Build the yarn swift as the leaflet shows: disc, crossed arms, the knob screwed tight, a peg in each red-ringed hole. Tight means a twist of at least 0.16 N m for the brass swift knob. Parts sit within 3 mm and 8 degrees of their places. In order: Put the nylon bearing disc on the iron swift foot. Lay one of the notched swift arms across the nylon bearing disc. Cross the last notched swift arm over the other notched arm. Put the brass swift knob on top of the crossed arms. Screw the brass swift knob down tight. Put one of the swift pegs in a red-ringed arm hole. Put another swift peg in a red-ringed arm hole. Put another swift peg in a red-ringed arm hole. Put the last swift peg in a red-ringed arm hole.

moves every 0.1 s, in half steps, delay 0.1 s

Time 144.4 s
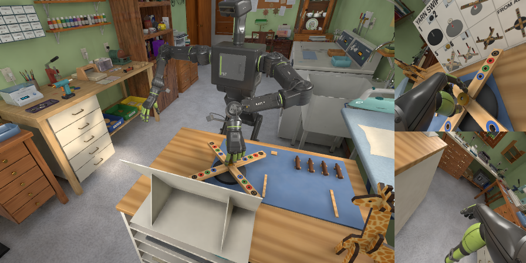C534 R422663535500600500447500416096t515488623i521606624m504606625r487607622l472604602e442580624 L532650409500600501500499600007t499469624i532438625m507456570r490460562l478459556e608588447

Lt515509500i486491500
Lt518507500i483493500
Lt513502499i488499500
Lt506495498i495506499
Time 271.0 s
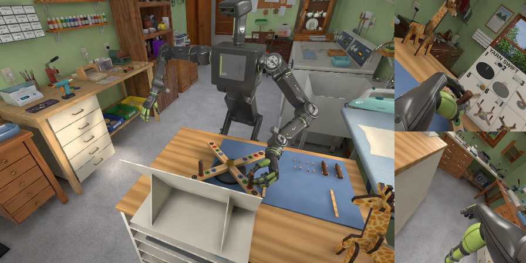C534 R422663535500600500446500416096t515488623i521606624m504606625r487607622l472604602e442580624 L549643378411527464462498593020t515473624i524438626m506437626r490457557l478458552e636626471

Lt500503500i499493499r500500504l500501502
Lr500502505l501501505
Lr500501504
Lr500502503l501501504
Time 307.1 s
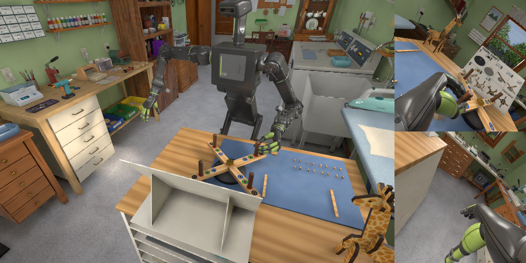C534 R422663535500600499446500416096t515488623i521606624m504606625r487607622l472604602e442581624 L566643424408527471470499595013t515468624i524440625m506441625r490457556l478458551e645646522

hold
L502502498
hold
hold
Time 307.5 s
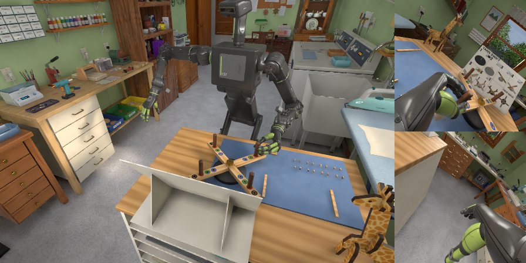C534 R422663535500600499446500416096t515488623i521606624m504606625r487607622l472604602e442581624 L566644424408527471470499595013t515468624i524440625m506441625r490457556l478458551e645646522

L500500500
hold
L500498500t500495499i499503499m500503499
L502496500t501500500i500501500m500501500
Lt500502500i500498500m500498500
L502498500t500504500i500496500m500495500
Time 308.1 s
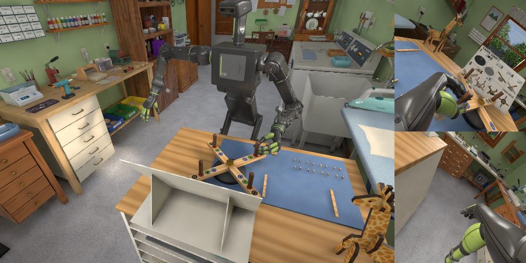C534 R422663535500600499446500416096t515488623i521606624m504606625r487607622l472604602e442581624 L566644424408527471470499595015t515470625i524440626m507440625r490457556l478458551e645646522

Lt500510500i500488500m500487500r500501502l500501501
Lt500509500r500503503l501502505
Lt500505500m500493500r500502506l500501504
Lr500501504l501502504
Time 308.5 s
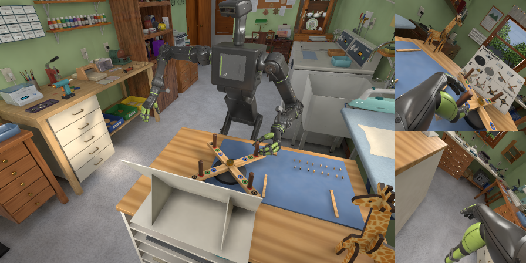C534 R422663535500600499446500416096t515488623i521606624m504606625r487607622l472604602e442581624 L566644424408527472470499595034t515478625i524430626m507429625r490459558l478459552e645646522

Ll500501504
Lr500500502l501501504
Lr500500502
Lr500500502
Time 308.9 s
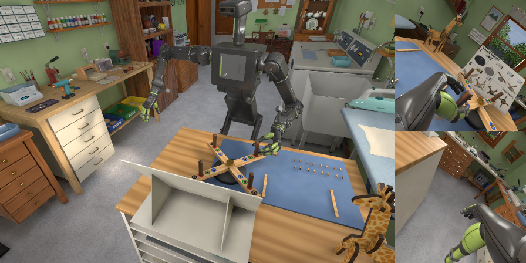C534 R422663535500600499446500416096t515488623i521606624m504606625r487607622l472604602e442581624 L566644424408527472470499595037t515479624i524428626m507427625r490460563l479461558e645646522

Lr500500502
Lr500500502
Lr500500502
L504494500t500511500i500488500m500489500
L506486500t500523500i500476500m500477500
L510474502t500530499i499473500m500469500
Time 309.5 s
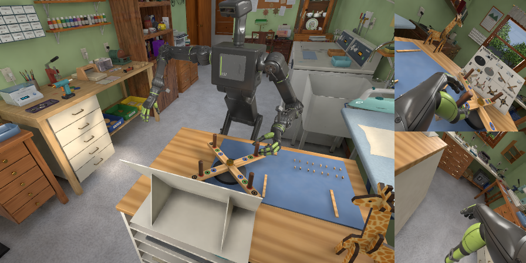C534 R422663535500600499446500416096t515488623i521606624m504606625r487607622l472604602e442581624 L566643424408527471470499595042t515482625i524425626m507425626r490460566l479461559e646646522

L516464503t500522498
L522456505i500492498e528480493
L526450507i500496498e534474491
L532448503504498498500
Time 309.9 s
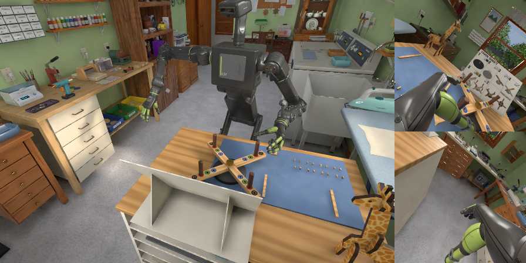C534 R422663535500600499446500416096t515488623i521606624m504606625r487607622l472604602e442581624 L570635425408527471470499595096t515511623i523399626m507394626r490460566l479461559e649644522

L540452499508494492500
L546456494510492488500
L552462492514490486500
L554464490515490483500
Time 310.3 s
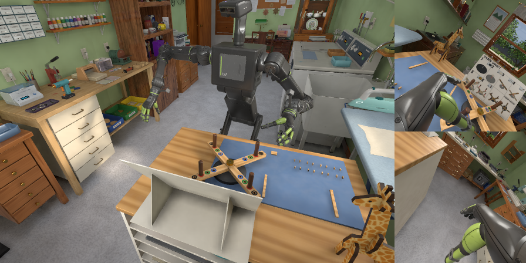C534 R422663535500600499446500416096t515488623i521606624m504606625r487607622l472604602e442581624 L578625425411535469466496594096t515512623i523399626m507394626r490460566l479461559e656638519

L554464488513490484500
L554466488513490484500e537452473
L556466490515490483500
L550468490513490484500
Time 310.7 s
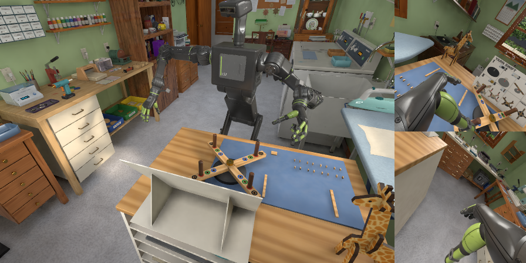C534 R422663535500600499446500416096t515488623i521606624m504606625r487607622l472604602e442581624 L590619422419549467458490590096t515512623i523399626m507394626r490460566l479461559e664629513

L542472491512490486500
L532478493510494490500
L524484495506496494500
L514490498504498496500
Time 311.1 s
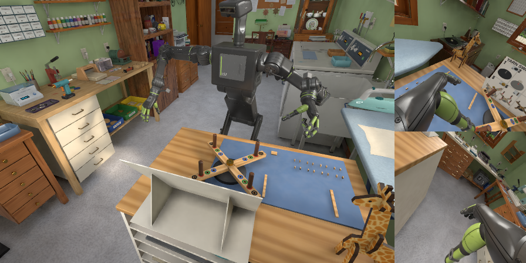C534 R422663535500600499446500416096t515488623i521606624m504606625r487607622l472604602e442581624 L599614421426558467452487587096t515512623i523399626m507394626r490460566l479461559e668621508

L506496500502498498500
hold
hold
hold
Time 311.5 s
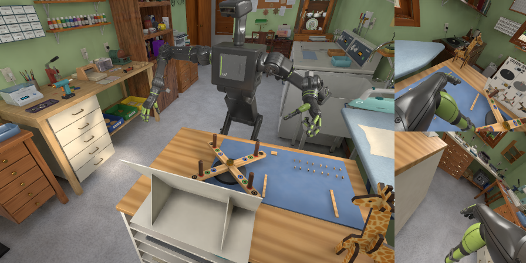C534 R422663535500600499446500416096t515488623i521606624m504606625r487607622l472604602e442581624 L600613421427560467450487586096t515512623i523399626m507394626r490460566l479461559e669620507

hold
hold
hold
hold
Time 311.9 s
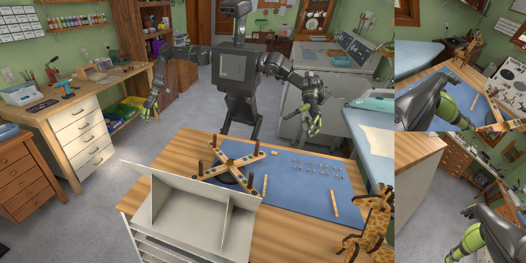C534 R422663535500600499446500416096t515488623i521606624m504606625r487607622l472604602e442581624 L600613421427560467450487586096t515512623i523399626m507394626r490460566l479461559e669620507

hold
hold
hold
hold
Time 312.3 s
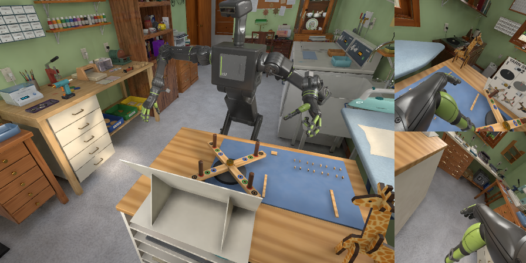C534 R422663535500600499446500416096t515488623i521606624m504606625r487607622l472604602e442581624 L600613421427560467450487586096t515512623i523399626m507394626r490460566l479461559e669620507

done
